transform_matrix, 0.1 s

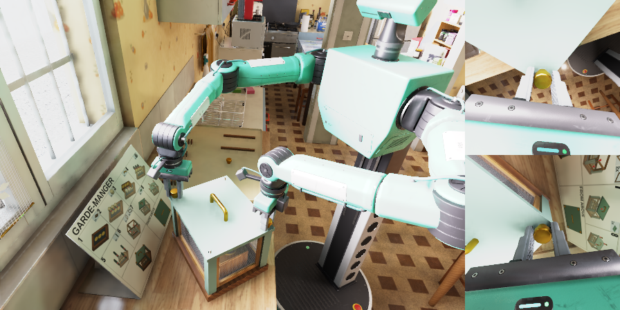R 745 -68 218, 0 0 -100, 82 -58 0, 26. L 536 155 216, 0 0 -100, -88 -48 0, 26. Base. Camera 896 624 837, -37 -74 -56, -90 43 4
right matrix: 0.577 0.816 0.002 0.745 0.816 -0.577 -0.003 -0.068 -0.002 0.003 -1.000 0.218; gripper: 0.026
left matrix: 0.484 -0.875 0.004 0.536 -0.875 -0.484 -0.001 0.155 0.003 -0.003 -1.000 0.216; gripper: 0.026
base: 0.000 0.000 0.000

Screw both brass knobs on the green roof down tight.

right matrix: 0.595 0.804 0.001 0.745 0.804 -0.595 -0.004 -0.068 -0.003 0.003 -1.000 0.218; gripper: 0.000
left matrix: 0.463 -0.887 0.005 0.535 -0.887 -0.463 -0.003 0.154 0.005 -0.003 -1.000 0.216; gripper: 0.000
